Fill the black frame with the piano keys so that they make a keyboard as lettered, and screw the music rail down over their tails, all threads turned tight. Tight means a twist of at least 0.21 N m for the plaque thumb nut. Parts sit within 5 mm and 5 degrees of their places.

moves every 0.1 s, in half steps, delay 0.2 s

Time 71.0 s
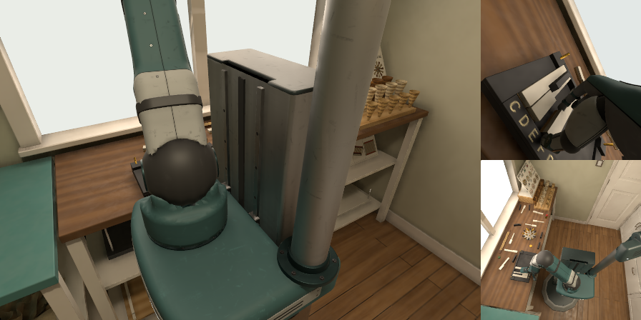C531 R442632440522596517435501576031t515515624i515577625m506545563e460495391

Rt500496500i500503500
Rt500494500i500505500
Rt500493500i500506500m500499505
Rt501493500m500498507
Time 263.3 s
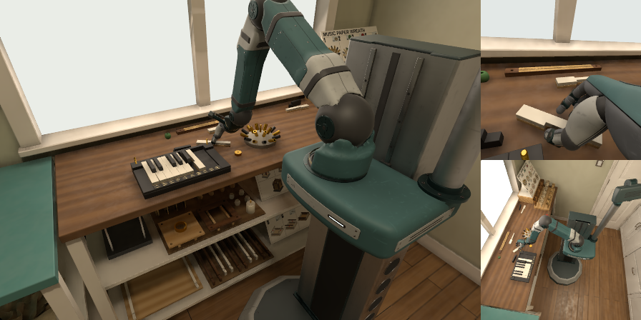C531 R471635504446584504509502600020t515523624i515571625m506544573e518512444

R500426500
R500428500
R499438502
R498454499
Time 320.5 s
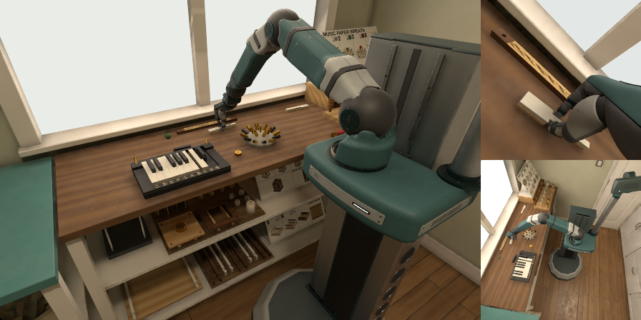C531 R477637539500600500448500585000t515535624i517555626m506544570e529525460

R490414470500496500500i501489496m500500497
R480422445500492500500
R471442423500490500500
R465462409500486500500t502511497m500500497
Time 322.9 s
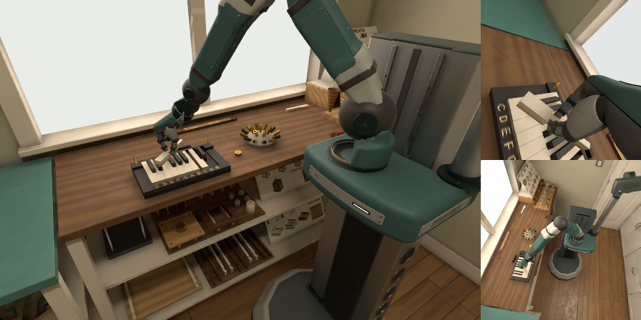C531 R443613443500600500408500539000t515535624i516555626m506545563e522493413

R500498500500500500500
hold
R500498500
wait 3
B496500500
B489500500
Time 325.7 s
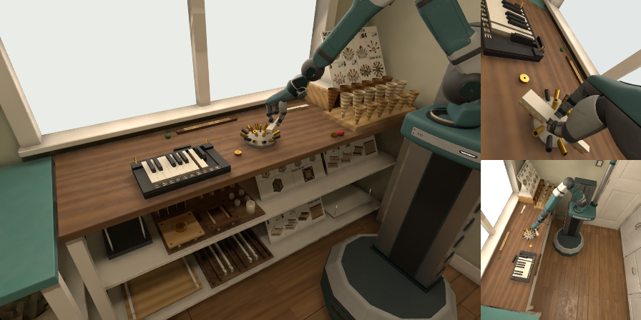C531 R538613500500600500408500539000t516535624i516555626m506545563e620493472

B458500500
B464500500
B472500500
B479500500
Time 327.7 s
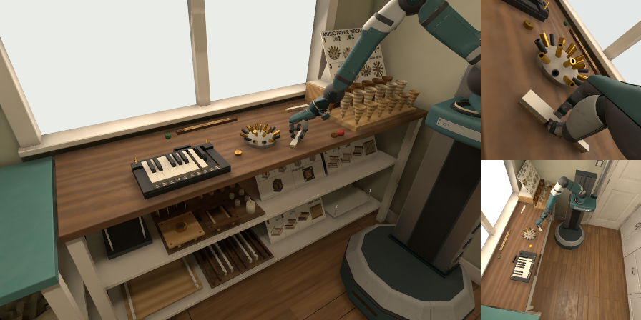C531 R558638513498600501407498536001t516534624i516555626m506545563e626509490

Rt500491500i499511499m500499505
Rt499495500i499509499m500499504
Rt499499500i499505500m500499508
R500496500t500497500i500505500m500500505
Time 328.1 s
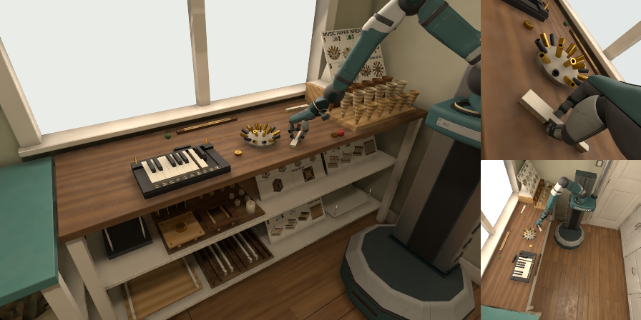C531 R558638513498600501407497536010t516528624i515563625m506544565e626509490

R500476500t500485500i500516500
R500450500t500478500i500521500m500500502
R501422498m500500502
R501406498i500509500m500500503
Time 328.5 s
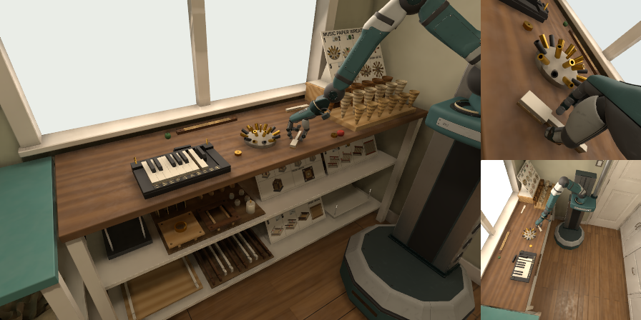C531 R558635513498600501407497536025t515520625i515575625m506544571e629505489

R500412500
R500434500
R500464500
hold
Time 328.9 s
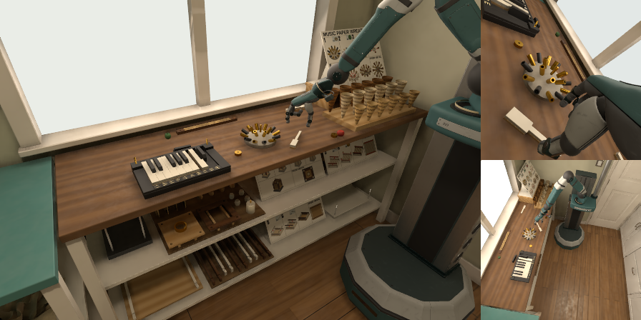C531 R558616513497600501407497536045t515505624i515588625m506544574e639495485

hold
hold
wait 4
B502500502
B506500507
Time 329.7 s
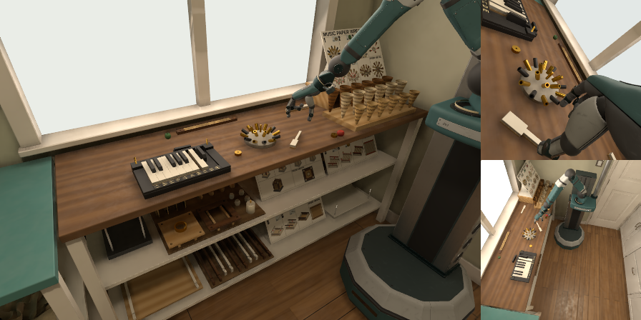C531 R558614513498600501407498536046t515505624i515588625m506544574e640494485

R498502499 B508500511
hold
B506500502
B512500499
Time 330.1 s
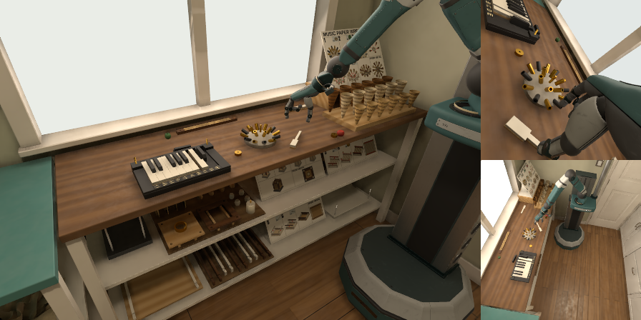C531 R555614508498600501406498534046t515505624i515588625m506544574e637494482

B521500500
B530500500
B539500500
B546500499
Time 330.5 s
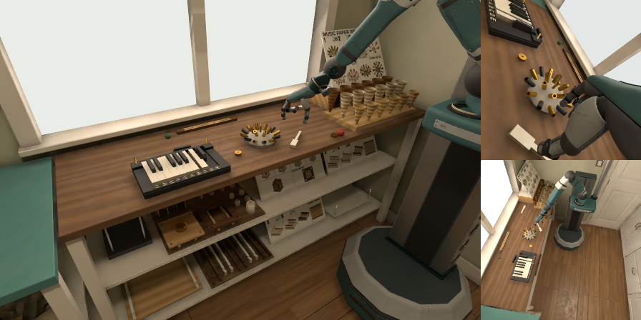C531 R549614505498600501406497534046t515505624i515588625m506544574e630494478

B553500499
B558500500
B562500500
B566500500
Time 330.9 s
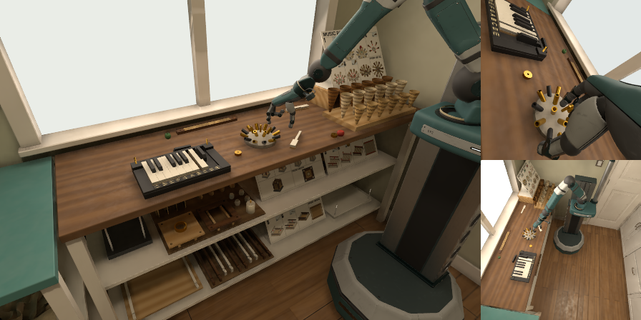C531 R532614494498600501406497534046t515505624i515588625m506544574e611494466

B568500500
B569500500
B569500499
B568500499
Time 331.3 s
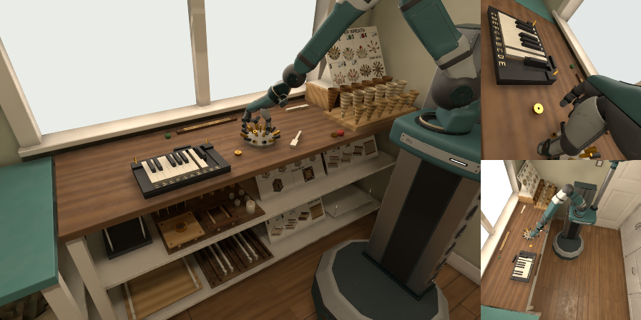C531 R507614478498600501406498534046t515505624i515588625m506544574e586494450

B565500500
B561500500
B556500500
B550500500
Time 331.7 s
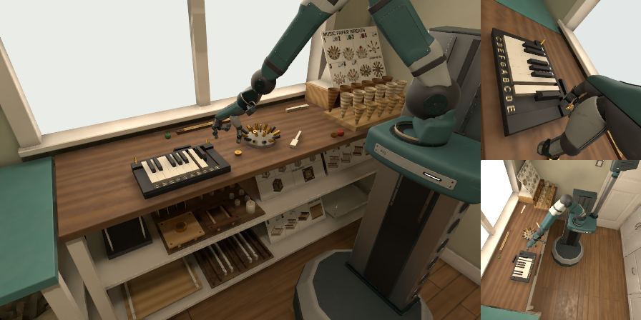C531 R482614463498600501406498534046t515505624i515588625m506544574e562494435

B544500500
B536500500
B528500500
B519500500
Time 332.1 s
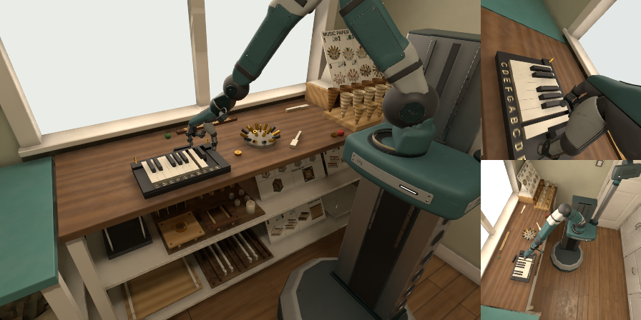C531 R464614452498600501406498534046t515505624i515588625m506544574e545494424

B510500500
B506500495
B514500482
B527499464
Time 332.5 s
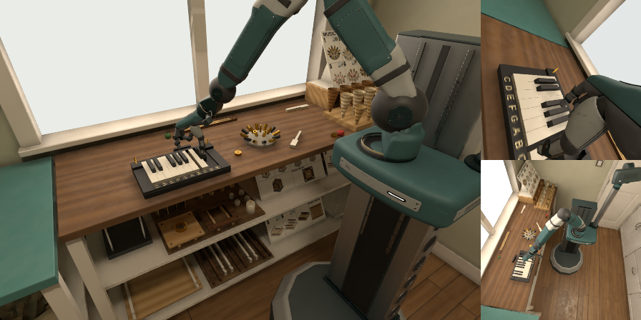C531 R458614448498600501406498534046t515505624i515588625m506544574e540494422

R494502498 B539498449
B545498442
R501500503 B545498443
B539498449
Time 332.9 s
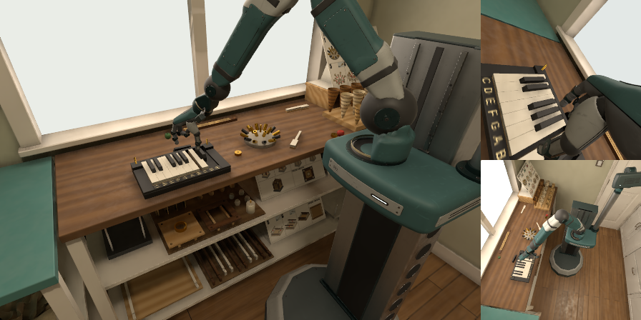C531 R453614459498600502411497545046t515505624i515588625m506544574e529494423

B529499462
B515499481
R503498499
R504498498
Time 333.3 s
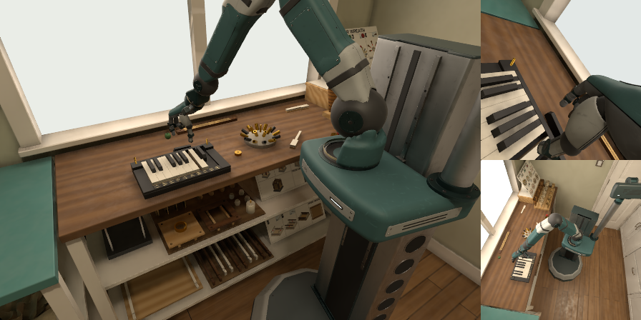C531 R447614472498600502418498557046t515505624i515588625m506544574e520494425

hold
hold
hold
R500498500
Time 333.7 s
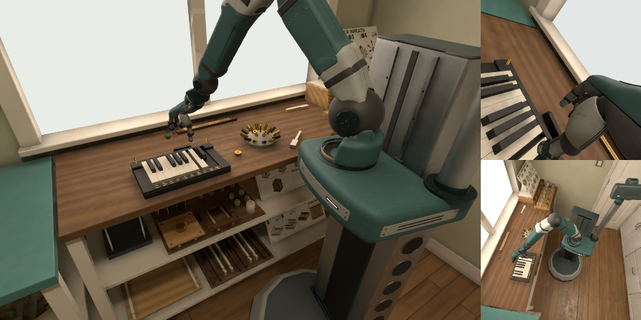C531 R447614472498600502418498557046t515505624i515588625m506544574e520494425

hold
hold
hold
R534500510498510503500
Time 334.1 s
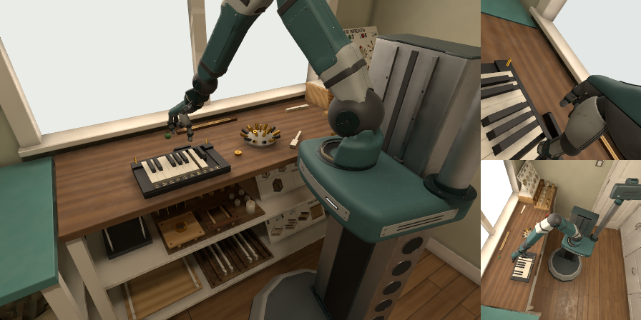C531 R447614472498600502418498557046t515505624i515588625m506544574e520494425

R568500519494522506500
R588500525493530507500
R593500528492532509500
R595500529494534510500
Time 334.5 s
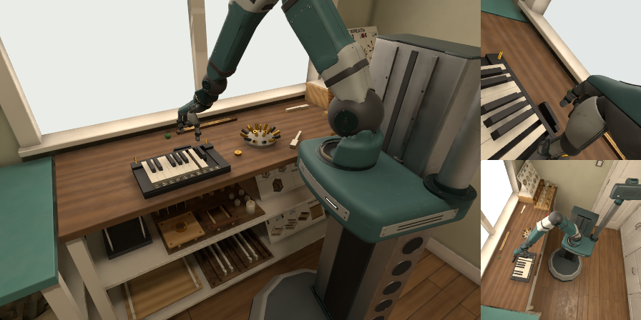C531 R459614475494600499427496568046t515505624i515588625m506544574e525491426

R597500530494534510500
R597500530495534508500
R595502529495534508500
R593502528495534508500
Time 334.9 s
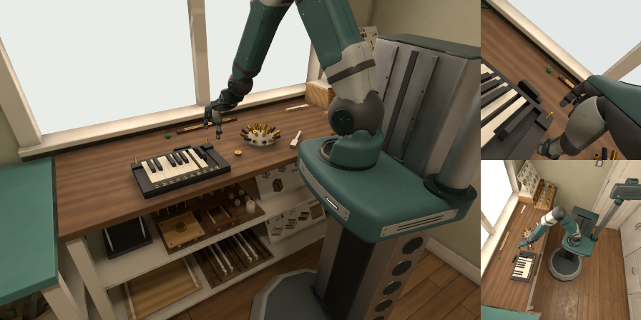C531 R479614480485599497447495585046t515505624i515588625m506544574e534487427

R592500527495534508500
R591500529496536510500
R590502526496536510500
R590502526496534510500
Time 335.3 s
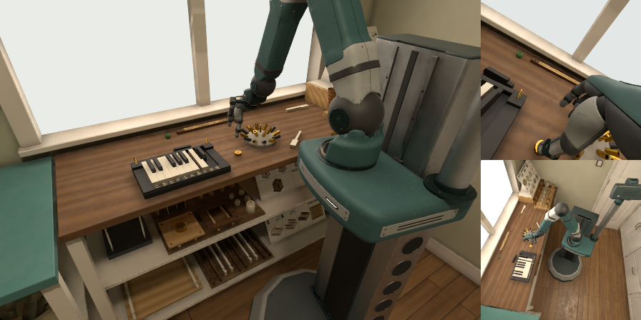C531 R498614486477597498471496596046t515505624i515588625m506544574e542485428

R587500527497534508500
R587500527497534508500
R588500525499534509500
R587502524499536509500
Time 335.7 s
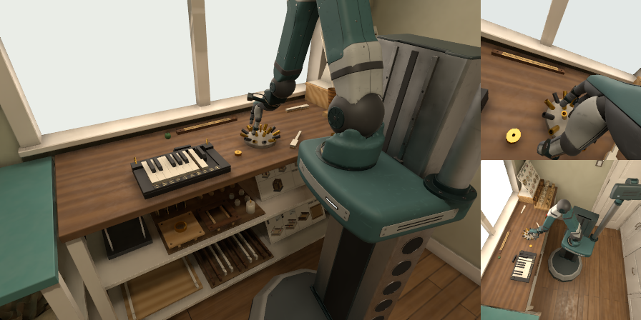C531 R515614491469595502497497600046t515505624i515588625m506544574e549484430

R587502524499536509500
R587502524499536509500
R587502524501536510500
R588504522501534510500
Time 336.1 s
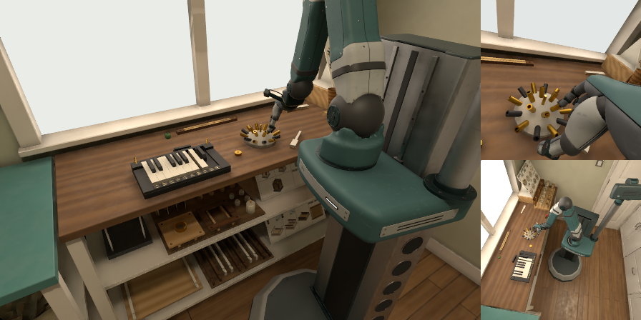C531 R533614496463592510524499597046t515505624i515588625m506544574e555484432

R588512522501534510500
R582534521502532508500
R573558520502528508500
R548570514501518506500
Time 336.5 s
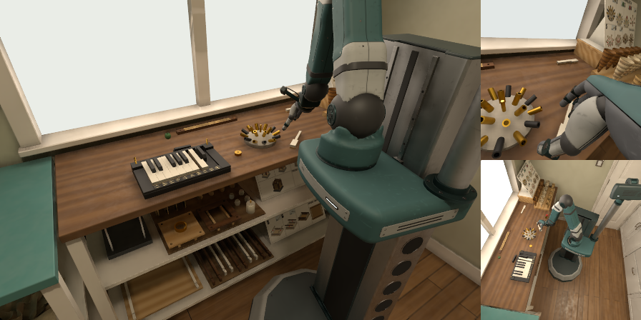C531 R550617500460589521547501588046t515505624i515588625m506544574e561487438

R525564506502508501500
R513540501
hold
R503502499
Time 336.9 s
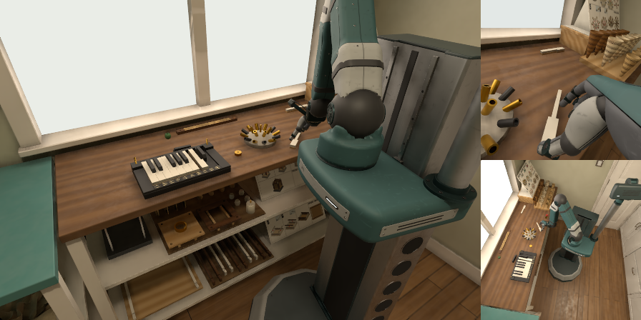C531 R556629503460588525555502584046t515505624i515588625m506544574e564497451

hold
R500504500
R502520501498500499500
R502536501497498498500
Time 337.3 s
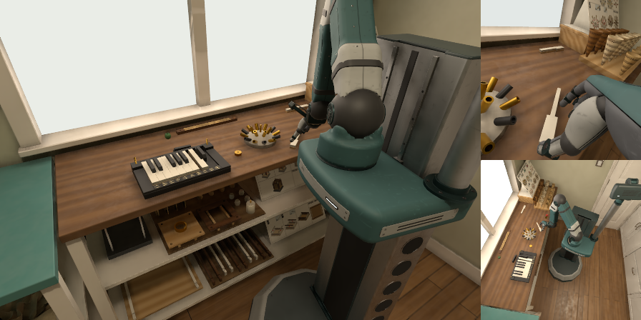C531 R556630502460588525555501584046t515505624i515588625m506544574e564497452

R501538503
R500530500t500505500i500496500
R497516501t500504500i500497500
R496506502t500504500i500496500
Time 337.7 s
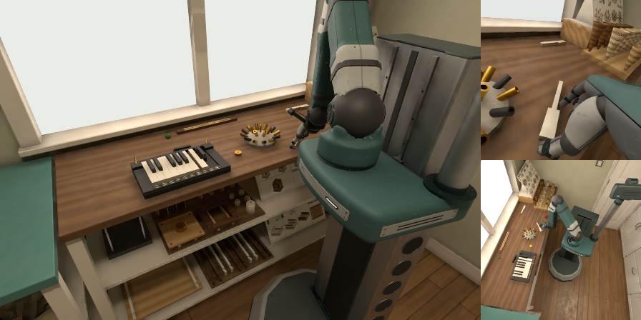C531 R557637503460589523554502584045t515506624i515587625m506544574e564503458

Rt500504500i500497500
Rt500499500i501500500
Rt500504500i500496500
Rt500504500i500495500
hold
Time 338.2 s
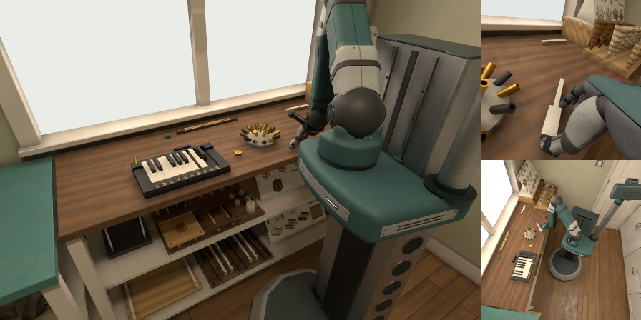C531 R556638503460589523554502584039t515510624i515584625m506544574e564504459

Rt500504500i500495500
Rt500499500i500499500
Rt500503500i500496500
Rt501508499i501492499m500500497
Rt501512499i501488499
Rm500500497
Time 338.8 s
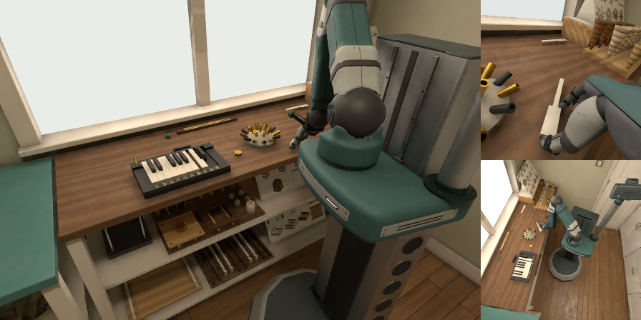C531 R556638503460589523554502584032t515513624i515578626m506544573e564504459

Rt500513498i501487498m500500497
R500496500m500500497
R500478500m500500497
R498456499m500500497
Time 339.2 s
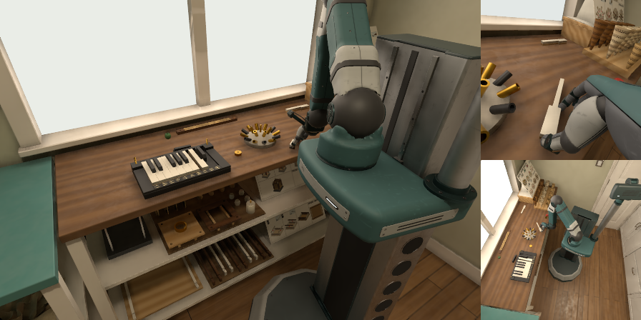C531 R556638503460589523554502584031t515514624i515577626m506544569e564504458

R489430498502498501500
R475416494502494501500t501513499m500500497
R454418487500488500500
R432432481500482500500m500500497
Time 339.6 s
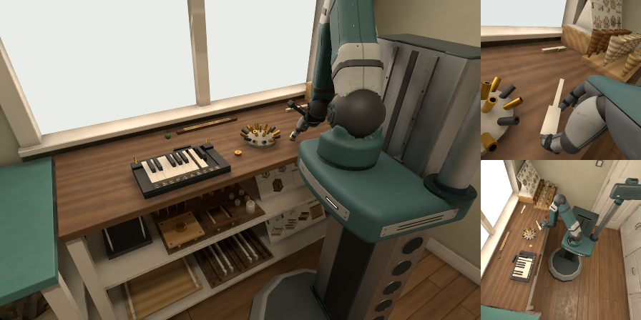C531 R554624502459588523552502585031t515514624i515577625m506544566e563492446

R415450477500478500500
R406464476499476502500
R400476475501474503500m500501499
R397484473501472503500
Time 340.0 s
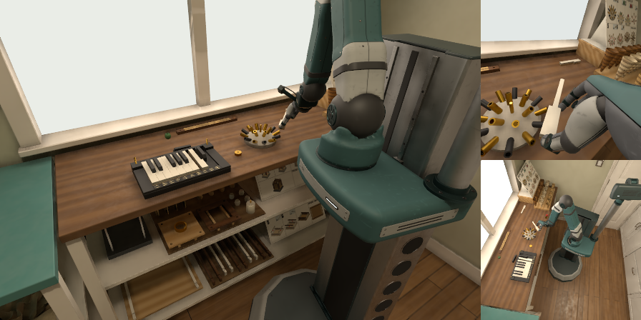C531 R537612497456588516539502592031t515514624i515577625m507544563e557484431

R393492471501472503500
R393496471501472503500
R393498471501472503500
R392500470499474502500
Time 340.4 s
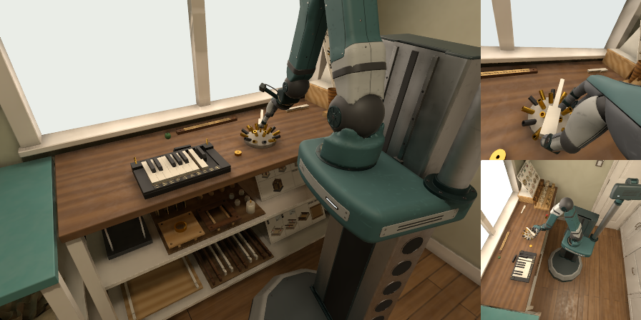C531 R516610491453588508519501598031t515514624i515577625m506545563e550483428

R393502468499474502500
R394502469501474503500
R396500470501476503500
R399500472501478503500
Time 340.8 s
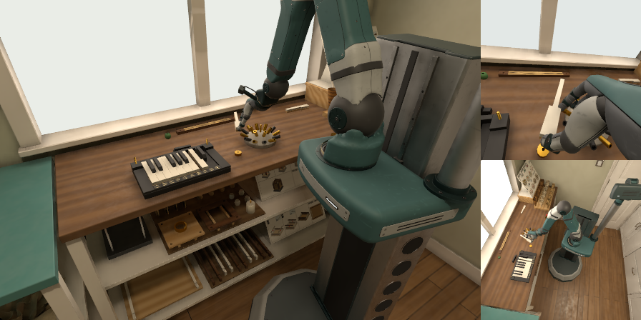C531 R494610485452588499500501600031t515514624i515577625m506545563e542484427

R414500475501482503500
R436502478499488502500
R464502487499494502500
hold
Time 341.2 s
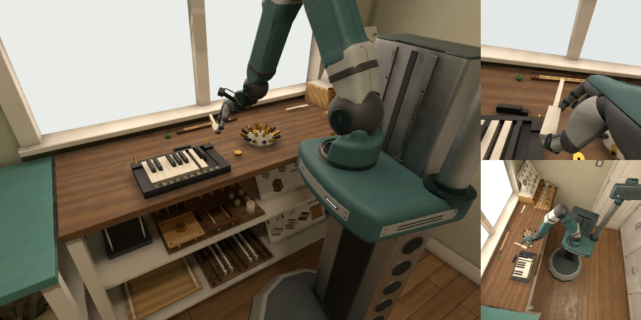C531 R477610480452587492486502599031t515514624i515577625m506545563e536486426

hold
hold
hold
B500500501
B498500511
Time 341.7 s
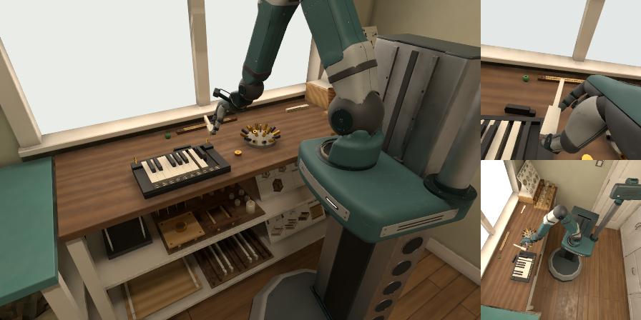C531 R475610479451587491485502599031t515514624i515577625m506545563e535487426

B496500528
B493500544
R498498499 B492500553
B491500555
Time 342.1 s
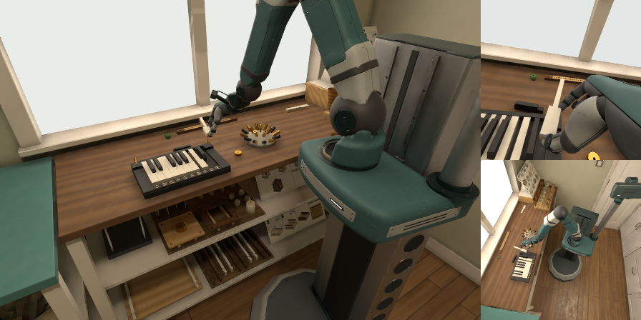C531 R471610471452587487477502597031t515514624i515577625m506545563e534487423

B492500550
B494500538
R500500500 B497500521
R500502500 B495500507
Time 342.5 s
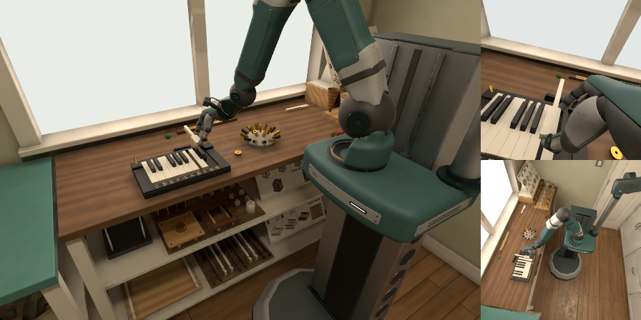C531 R464610456454587480463502593031t515514624i515577625m506545563e535487418

B485500501
B475500499
R505496503 B474500495
B485500494
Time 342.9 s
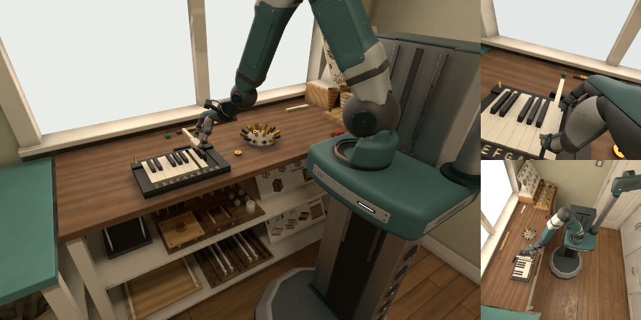C531 R468610456455587480461502592031t515514624i515577625m506545563e539487420

hold
hold
hold
hold
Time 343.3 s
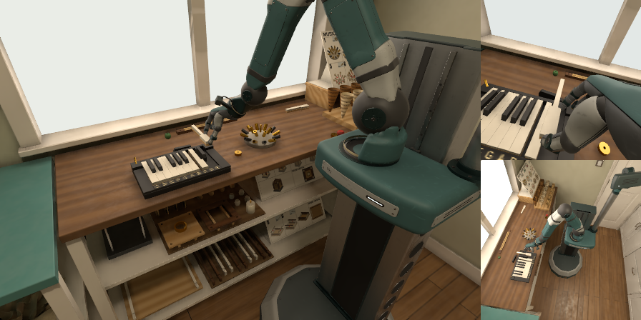C531 R472610460455587480463502593031t515514624i515577625m506545563e543487423

hold
hold
hold
hold
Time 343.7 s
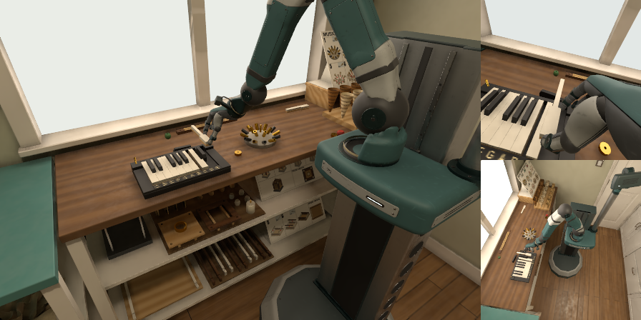C531 R472610460455587480462502593031t515514624i515577625m506545563e543487422

R513526501
R527552503499502497500
R524562503499502497500
R512556503
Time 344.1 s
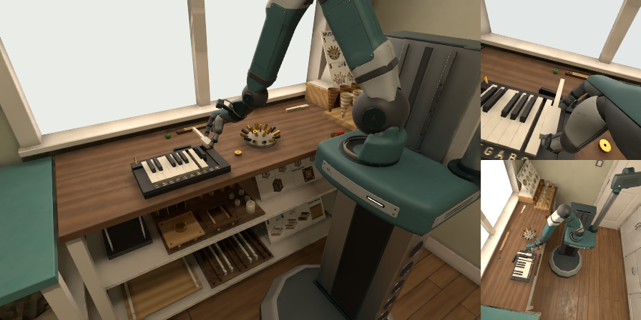C531 R475615460455587480463502593031t515514624i515577625m506545562e540489425

R506534502501500498500
hold
hold
hold
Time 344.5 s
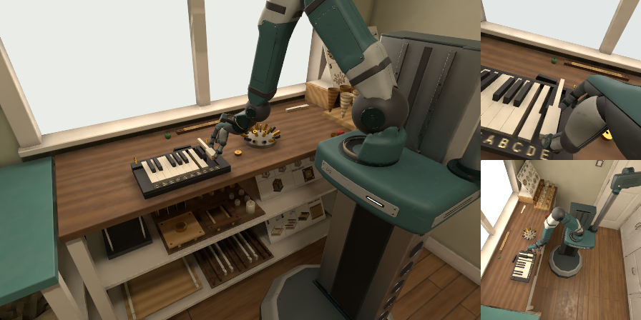C531 R477623460456588481463502593031t515514624i515577625m506545563e535494429

R502522501
R501542503
R498534503
R498516503
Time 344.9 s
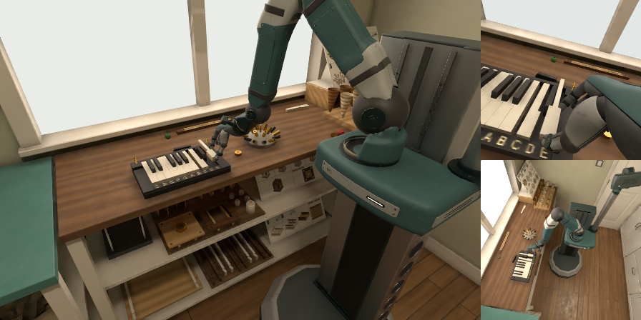C531 R477627461456588481463502593031t515514624i515577625m506545563e532497432

R499512502
R499514502
R494512498499500502500
R490506494
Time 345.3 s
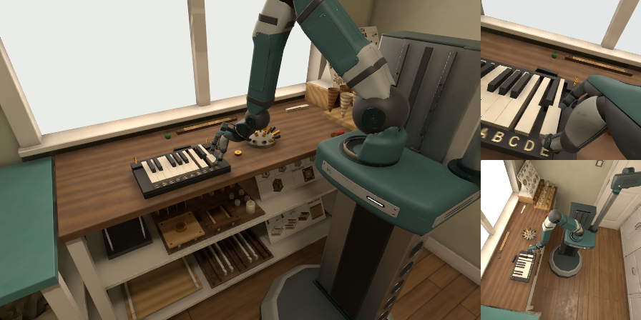C531 R477631461457588481463502593032t515514624i515577625m506545563e529500434

R486502491498500503500
R486502491498500503500
R488502493498500503500
R490502494
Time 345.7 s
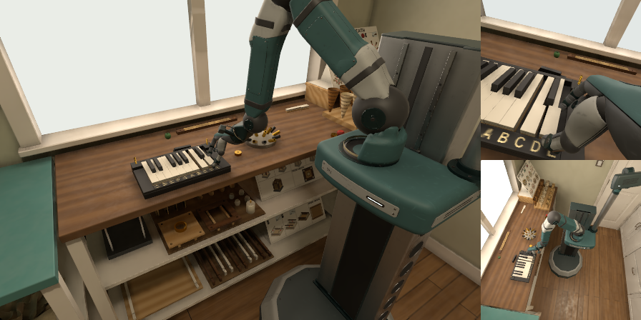C531 R474632459455587480463503593032t515514624i515576625m506545563e528501433

R492502495499500502500
R494502494499500502500t500510499i501491499
R496502495t500503500i500497500
Rt500499500i500501500
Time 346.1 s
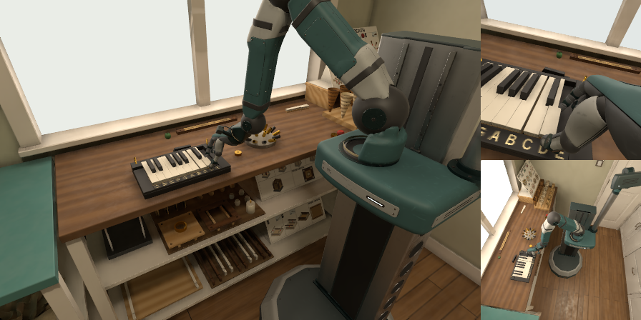C531 R472632458453586479463503593032t515514624i515577625m506545563e527502433

Rt500496500i500503500
Rt500494500i500504500
Rt499493500i500507500m500499505
Rm500499506
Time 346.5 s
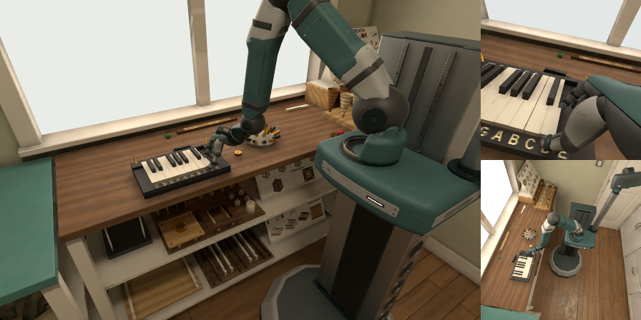C531 R472632458453586479463503593036t516511625i515580625m506545563e526502433

Rt499496500i501503500m500500506
R502498501m500500506
R502484501i500499500m500500506
R499468502t499502500
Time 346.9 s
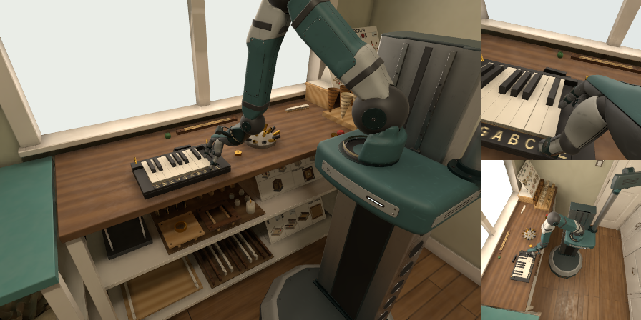C531 R472632458453586479463503593043t515506625i515585626m506544569e526502433

R500460500t500503500
R500460500
R500476500
R500492500
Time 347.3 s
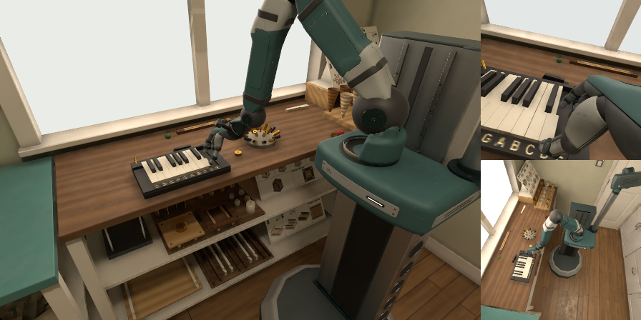C531 R472624458453586479463503593041t515508625i515584626m506544574e532496429

Rt500501500
hold
B499500499
B492500499
